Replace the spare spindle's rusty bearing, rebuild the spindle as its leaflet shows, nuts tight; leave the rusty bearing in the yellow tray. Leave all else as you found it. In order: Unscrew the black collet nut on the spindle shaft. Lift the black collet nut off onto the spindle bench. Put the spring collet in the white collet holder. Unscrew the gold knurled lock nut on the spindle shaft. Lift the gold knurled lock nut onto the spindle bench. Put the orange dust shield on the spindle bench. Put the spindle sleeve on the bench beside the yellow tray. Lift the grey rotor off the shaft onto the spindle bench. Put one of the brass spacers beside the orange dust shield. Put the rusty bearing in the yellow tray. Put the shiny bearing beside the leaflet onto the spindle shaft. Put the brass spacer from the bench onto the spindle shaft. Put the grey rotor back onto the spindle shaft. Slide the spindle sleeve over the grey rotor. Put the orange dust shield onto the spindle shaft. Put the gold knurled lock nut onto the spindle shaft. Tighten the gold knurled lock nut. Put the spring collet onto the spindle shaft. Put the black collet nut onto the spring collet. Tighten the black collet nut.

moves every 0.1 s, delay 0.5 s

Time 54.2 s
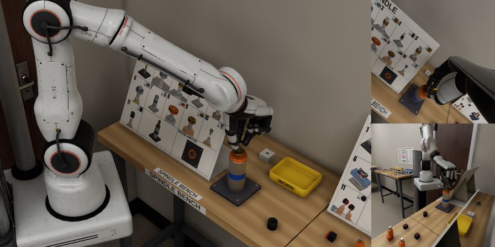C537 R539724530502600503558496582010t521548677i534578678m509580678r486557594l470555584e430616497

Rt500510497r499501496l500501497
Rr500501496l500501497
Rr500501496l500501497
hold
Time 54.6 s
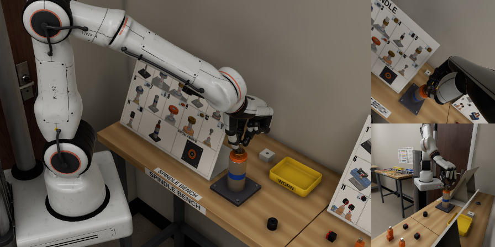C537 R539724530502600503558496582008t522549677i534577678m509579678r486557587l470557578e430616496

Rm499495498r499502498l500501498
Rt500510497
Ri499495499r499502499
Rt500510497r500502499
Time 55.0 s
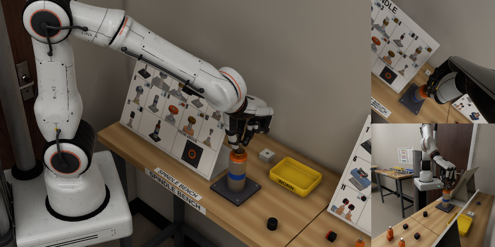C537 R539724530502600503558496582007t522549676i534577678m509579678r486558582l470558574e430616496

hold
R500497499t500511497i498494498m500494497
R500493499
R500490500
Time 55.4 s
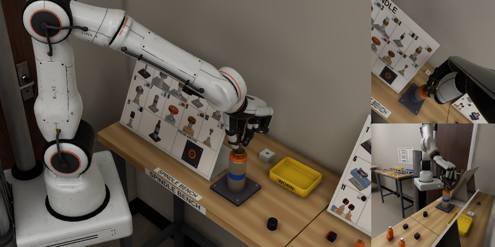C537 R538724530502600503558496582007t522549676i534577678m509579678r486560580l469559572e430616496

R500489500t499511497
R500489499
R499490499
R501488502500499500500
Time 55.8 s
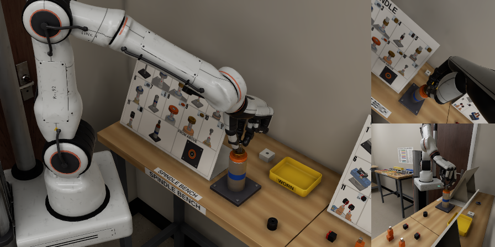C537 R539724530502600503558496582007t522550676i534577678m509579678r486561579l469559572e430616497

R505485507500498500500
R514486516500496500500
R522494527500494501500
R527504534500494501500
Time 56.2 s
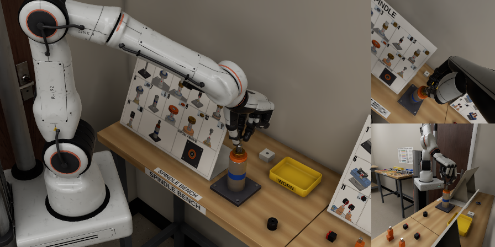C537 R539719530503600503558496582007t522549676i534577678m509579678r486561579l469559572e427616496

R529512537500493500500
R528520536501493499500
R526526533501493499500
R524532530501493498500
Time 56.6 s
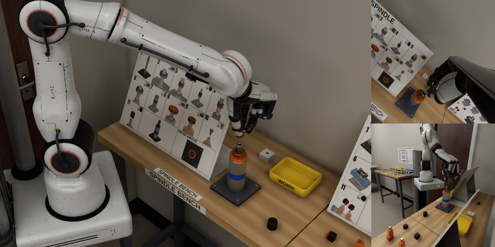C537 R541714533503600503555496584007t522549676i534577678m509578678r486561579l469559572e430616497

R522537527502493498500
R517541521502493499500
R513544516501493498500
R509543512501494498500
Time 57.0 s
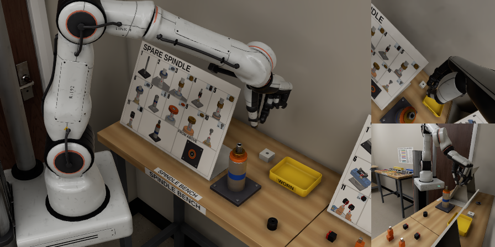C537 R555720551500600502545498589007t522549676i534577678m509578678r486561579l469559572e453619501

R505539507502495499500
R502531502502496499500
R500520499
R499510499501499498500
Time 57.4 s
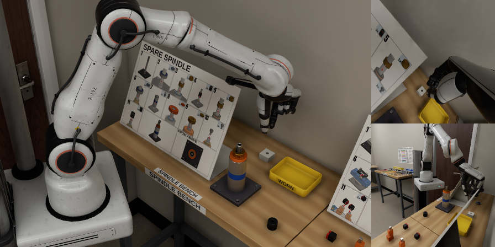C537 R563737563500600502534498594007t522549676i534577678m509578678r486561579l469559572e470627507

R499503499500499499500
hold
hold
hold
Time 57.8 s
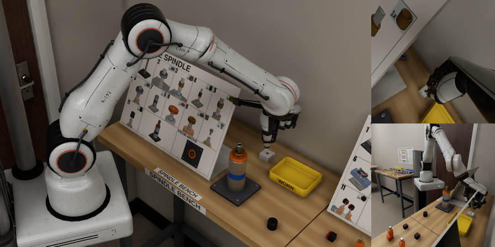C537 R566753566500600503527497596007t522549676i534577678m509578678r486561579l469559572e479633509

R499500500
R499503500
R500505500
R500505500
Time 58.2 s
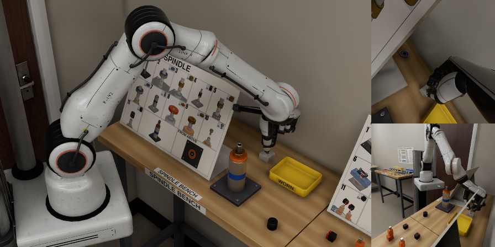C537 R566755566501600503526497596007t522549676i534577678m509578678r486561579l469559572e480633509

R500503500
R499503499
R499503499
R499504499
R499504500
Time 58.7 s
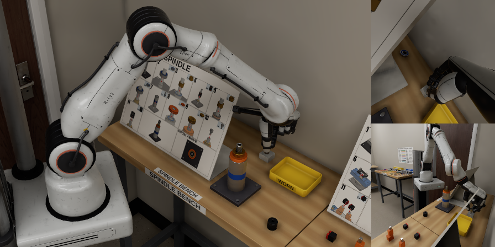C537 R566757566501600503526497596007t522549676i534577678m509578678r486561579l469559572e481634510

R499503500
R499502499
hold
hold
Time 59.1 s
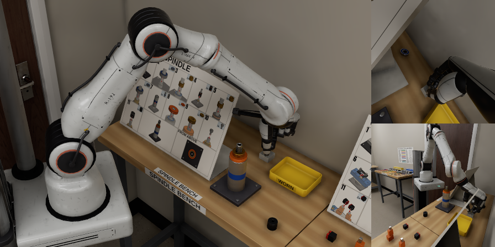C537 R566758566501600503526497596007t522549676i534577678m509578678r486561579l469559572e481634510

hold
R499499500
hold
hold
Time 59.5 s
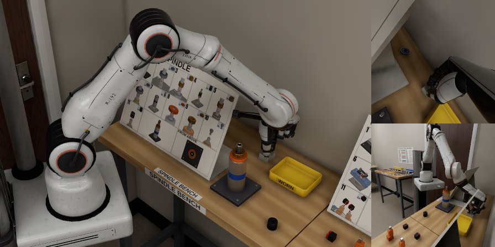C537 R566760566501600503526497596007t522549676i534577678m509578678r486561579l469559572e482635510

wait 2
Rt499506498i499497499m500497499
Rt499500500i500499500m500499500
Rt500499500i500501500m500501500
Rt500499500i500502500m500502500
Rt500498500i500503500m500502500
Rt500497500i500503500m500503500
Rt500493500i500511500m500509500r500498505l501498505
Ri500509500m500508500l500498504
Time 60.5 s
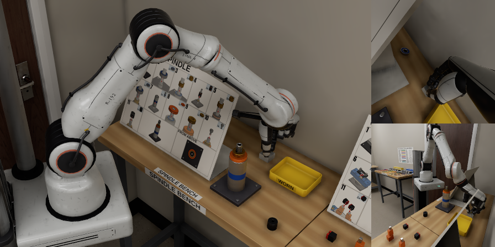C537 R566760566501600503526497596009t521548677i534577679m509579678r486561579l469559572e482635510

Rt500498500m500505500r500497509l501497508
Rt500502500r500499506l500499505
Rt500503500r500500505
Rr500500503l501500502
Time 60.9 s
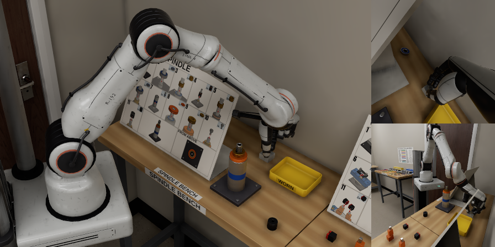C537 R566760566501600503526497596015t521545677i534581678m509582678r486561579l469559572e482635510

Rr500500503l501500502
Rr500500503l501500502
Rr500499502l500500503
R499495499t500495500i500505500m500505500
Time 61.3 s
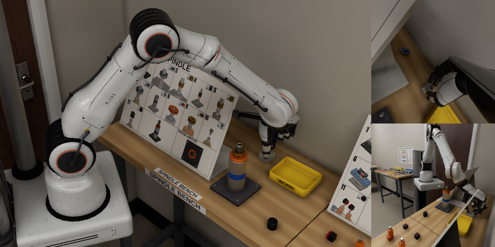C537 R566760566501600503526497596025t521542677i534589678m509589678r486558589l469556580e482635510

R499488499t500489500i500511500m500511500r500499501
R499476498501502500500t500489500i500511500m500511500
R497464496501506499500
R494455493501509499500t500497500
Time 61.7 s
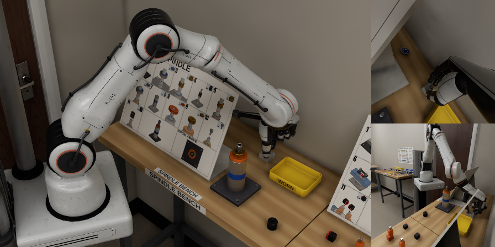C537 R566760566501600503526497596024t521544677i534589678m509589678r486558593l470556583e482635510

R490453489501510500500m500501500
R487456483500510500500
R483458478500510500500
R479463474501509500500
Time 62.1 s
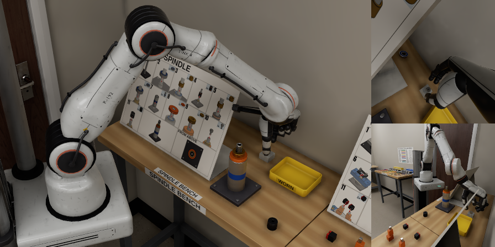C537 R566750566502600504530495595047t521533677i534601678m509601678r486557594l469556585e476631508

R476468470501509500500
R473473466500510500500
R471478464500510501500
R470485463500509501500
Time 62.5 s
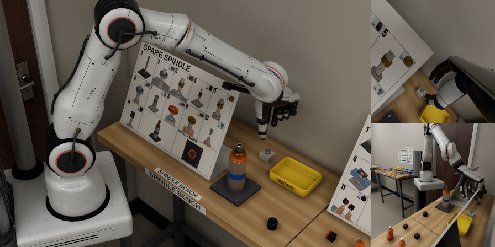C537 R561733560503600505543494590048t521532677i534601678m509602678r486557594l469556585e464623505

R470493463500509501500
R474503469500508501500
R482512477499507501500
R490522487499504501500
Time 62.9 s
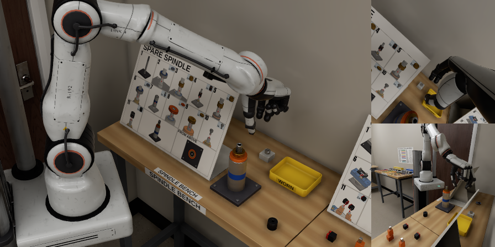C537 R551720547506600507556491582048t521532677i534601678m509602678r486557594l469556585e443617499

R496530495
R499531498499500501500
R500523499
R499513499
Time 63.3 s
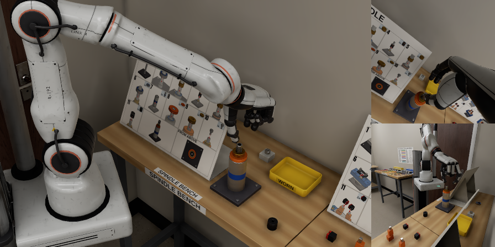C537 R540718532507599508566489574048t521532677i534601678m509602678r486557594l469556585e424616496

hold
R500500500
hold
Rt500506500i500493500m500495500
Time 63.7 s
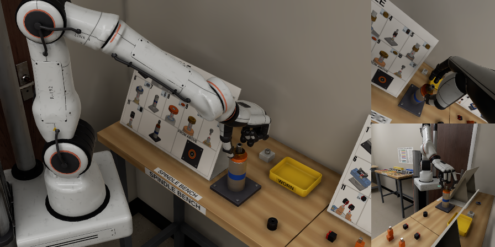C537 R539731530506600507568490573048t521532677i534601678m509602678r486557594l469556585e428616496

hold
Rt500505500i500493500m500495500
Rt500499500i500493500m500495500
Ri500493500m500495500
Ri500493500m500495500
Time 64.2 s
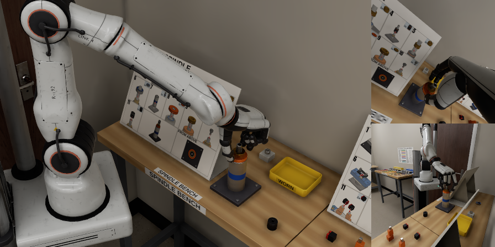C537 R539732530507600507568490573046t521533677i534600679m509601678r486557594l469556585e429616496

Ri500498500m500495500
Ri500499499m500495500
R499500499m500494500
Rt501511498i499492498m500496498r500500499l501500499
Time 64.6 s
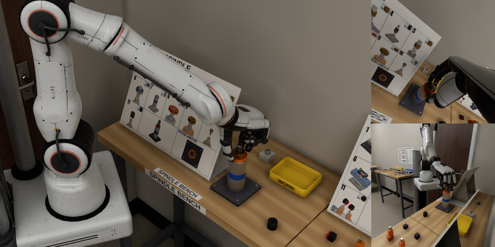C537 R539732530507600507568490573037t521535677i534591679m509594678r486557594l469556585e429616496

Rt502526494i498485496m499489495r500500496l501500497
Rt504539487i496478493m499483491l501500496
Rt504540486i496477492m499481491r500500496l501501496
Rt504539486i495476492m499480491r500500496l501501496
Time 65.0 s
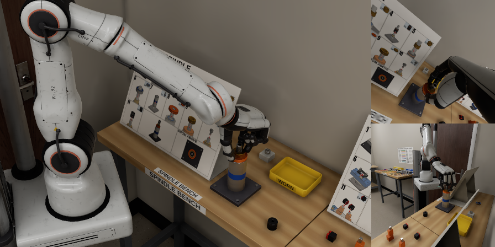C537 R539732530507600507568490573034t521533677i534589678m509589679r486557594l469556585e429616496

Rr500500496
Ri495477491r500501496l500501497
Rr500501496l500501497
R500500498500499500500
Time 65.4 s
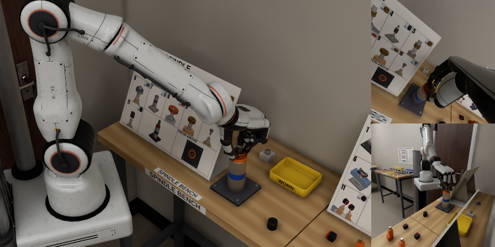C537 R539732530507600507568490573025t522540676i534586678m508588678r486557590l470556581e429616497

R500500498500496500500r499501496l500501497
R500500498500491499500
R500500498500487499500
R500500498500484500500i496476491r500502498l500501498
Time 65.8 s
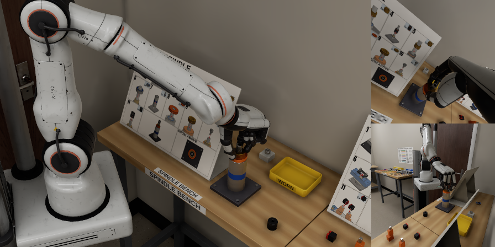C537 R538732530506600507568490573025t521540676i534586679m508588678r487558584l470558576e429616497

R500500498500482501500
R500500499501480500500t499538486m500482492r500502499
R499500499501480500500
R499500499501480500500
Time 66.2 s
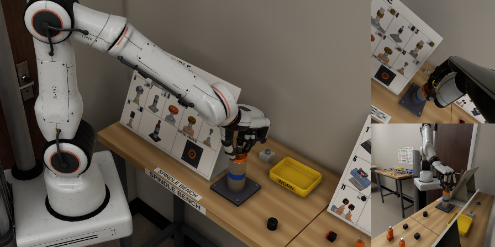C537 R539732530506600507559490580025t523540676i534586679m508587678r486558581l469559573e433616496

R499500499500480501500t493537486i496474490m501485493r499501500
R499500499500480501500
R498500499501480500500t491537486
R498500499501480500500
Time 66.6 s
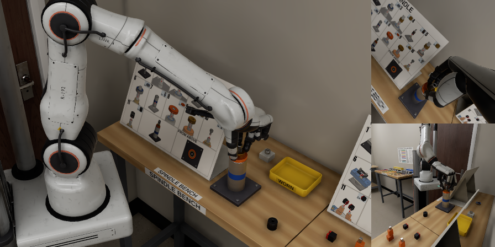C537 R539732530504600509534490593023t529541676i534587679m507585677r486560579l469560572e443617496

R499500499500480500500
R501500499500480501500i494476491m499480491
R502500499500481501500
R502500500500483501500
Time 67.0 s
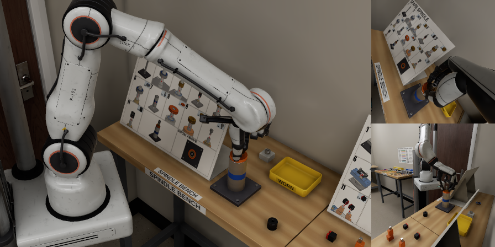C537 R539732530501600509507491599024t526541676i535586679m508586678r485561579l469560572e453619495

R502500500500486500500
R502500500500491500500
R502500500500494500500t502537486i495476490
R502500500500496500500
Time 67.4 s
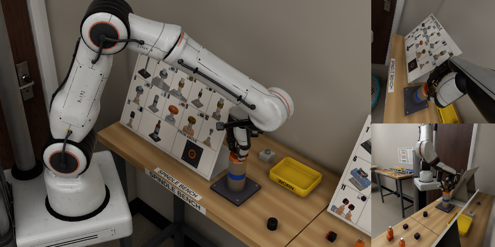C537 R538732530499600509481491598024t520541676i535585679m508589678r485561580l469560572e460621495

hold
hold
R500500500
hold
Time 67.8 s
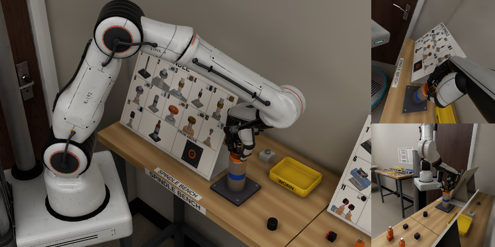C537 R538732530497600509463491592024t520541676i535585679m508589678r485561580l469560572e466624496

hold
hold
R499499500
hold
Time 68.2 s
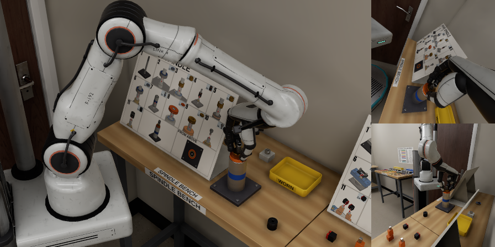C537 R538732530496600509462491592024t520541676i535585678m508589678r485561580l469560572e467624496

hold
Rt504537487
Rt503535488i494478491m500481491
Rt501518495i497489496m500490496r501500500l499500500
Rt499500500i501500500m499500500
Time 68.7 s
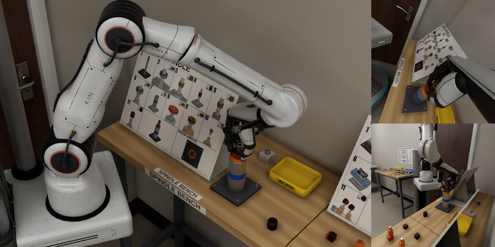C537 R538732530497600509462491592024t519541676i535584678m508589678r485561580l469560572e467624496

Rt500499500i501501500m500501500
R500500499t500499500i500501500m500502500
Rt500499500i499502500m500502500r499500500l501500500
Rt500497500i500503500m500503500
Rt501492500i500513499m500509499r500497504l502498505
Rt501488500i500517498m501510499r500497509l502497507
Rt501493500i498511499r500497509l501498505
